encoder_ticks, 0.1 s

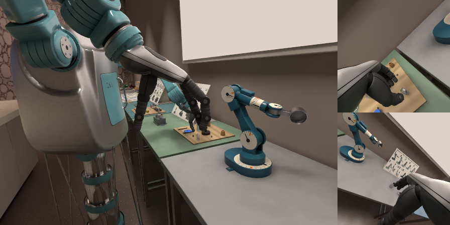R joints 3 146 -38 131 63 1 68, 347 -434 1163, 0 0 -100, 100 0 0, 96, tips 15 -12 123, 21 106 124, 4 106 125. L joints 81 44 -117 107 28 -66 110, 473 242 923, 0 0 -100, -94 -34 0, 32, tips 15 -23 124, 21 -70 126, 4 -70 126. Torso joints 429. Base. Camera 359 -775 1264, -3 97 -23, 100 2 -7
2079,3714,1620,3539,2764,2062,2826,96,15,-12,123,21,106,124,4,106,125,2968,2552,716,3261,2365,1294,3299,32,15,-23,124,21,-70,126,4,-70,126,429,0,0,2048

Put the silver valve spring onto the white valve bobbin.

2079,3714,1620,3539,2764,2062,2826,96,15,-12,123,21,106,124,4,106,125,2957,2546,715,3249,2355,1300,3304,31,15,-24,124,21,-69,126,4,-69,126,429,0,0,2048
